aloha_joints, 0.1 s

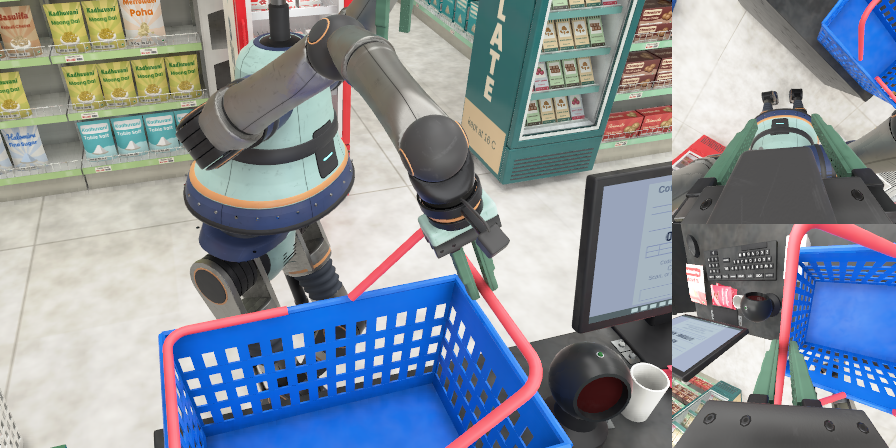R joints 131 -8 125 67 65 86 -1, 556 -337 366, 28 27 -92, -65 -65 -39, 14. L joints 147 0 -86 61 -38 115 -104, 283 -30 550, 0 0 -100, 0 -100 0, 80. Torso joints 370. Camera 658 -907 874, -38 70 -60, 88 48 0
[2.557, -0.004, -1.507, 1.073, -0.655, 2.010, -1.810, 1.00, 2.288, -0.133, 2.174, 1.163, 1.135, 1.501, -0.013, 0.17, 0.370]

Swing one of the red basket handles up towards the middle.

[2.557, -0.005, -1.507, 1.072, -0.655, 2.011, -1.810, 1.00, 2.301, -0.126, 2.135, 1.126, 1.083, 1.554, 0.004, 0.15, 0.370]
